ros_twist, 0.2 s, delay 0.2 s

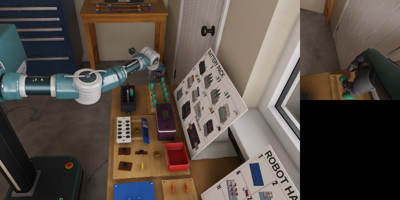R 646 225 64, -12 8 -99, 57 82 0, 14, tips 15 26 125, 15 67 126, 6 43 74, -10 40 66, -22 39 60. Camera 563 -749 758, 6 75 -65, 100 -6 2

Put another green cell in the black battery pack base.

twist: {linear: {x: -0.002, y: -0.002, z: -0.001}, angular: {x: 0.00, y: 0.00, z: 0.00}}
gripper: {position: 0.013}
thumb: {thumb_x: -0.002, thumb_y: 0.016, thumb_z: 0.000}
index: {index_x: -0.002, index_y: -0.008, index_z: 0.000}
middle: {middle_x: 0.000, middle_y: 0.000, middle_z: 0.000}
ring: {ring_x: 0.000, ring_y: 0.000, ring_z: 0.000}
little: {little_x: 0.000, little_y: 0.000, little_z: 0.000}
